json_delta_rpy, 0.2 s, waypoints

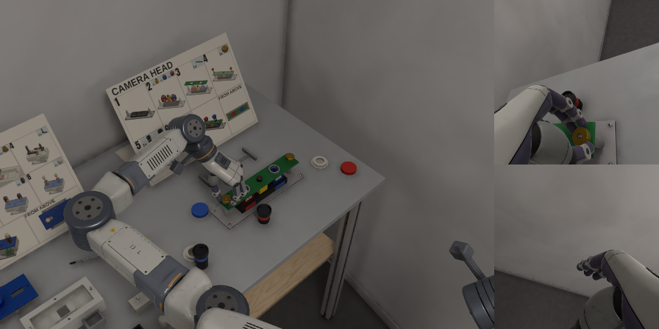R 519 42 274, 0 0 -100, 100 0 0, 96, tips 15 -12 123, 21 106 124, 4 106 125, -13 107 122, -28 104 102. L 196 639 78, 0 0 -100, -80 59 0, 19, tips 19 -28 125, 24 -62 125, 6 -62 125, -10 -43 56, -22 -42 51. Base. Camera -17 -206 1097, 21 67 -72, 95 -30 0

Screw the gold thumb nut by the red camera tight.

{"right": {"position": {"x": -0.3, "y": -0.3, "z": 0.9}}, "left": {"position": {"x": -1.1, "y": 0.5, "z": -0.2}, "rotation": {"roll": 0.0, "pitch": 0.0, "yaw": 9.0}, "grip": 0.27, "thumb": {"thumb_x": 0.0, "thumb_y": 4.0, "thumb_z": 0.0}, "index": {"index_x": 0.0, "index_y": -5.0, "index_z": 0.0}, "middle": {"middle_x": 0.0, "middle_y": -4.0, "middle_z": 0.0}, "ring": {"ring_x": -0.2, "ring_y": -0.3, "ring_z": -0.1}, "little": {"little_x": 0.8, "little_y": 0.9, "little_z": 0.9}}, "base": {"forward": 0.0, "left": 0.1, "turn_left": 0.0}}
